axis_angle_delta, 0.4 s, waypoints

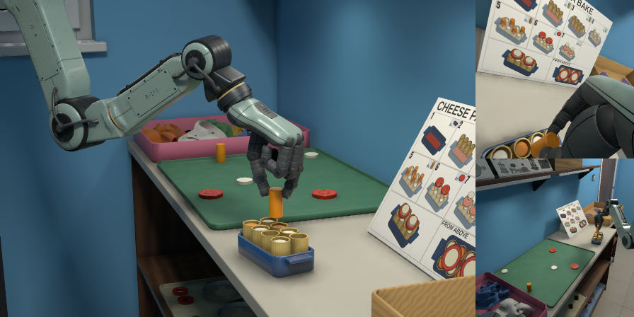R 260 -539 138, -1 0 -100, 41 -91 -1, 10, tips 20 34 149, 22 73 151, 8 54 76, -13 51 67. Base. Camera -686 -1455 501, 66 71 -23, 73 -68 -2

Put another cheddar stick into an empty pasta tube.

position: -2.6 -1.0 -1.0; rotation: -0.03 0.58 -0.82 1.2; gripper: 0.0; thumb: 0.3 1.1 -0.3; index: 0.2 -1.2 -0.3; middle: 0.0 0.0 0.0; ring: 0.0 0.1 0.0
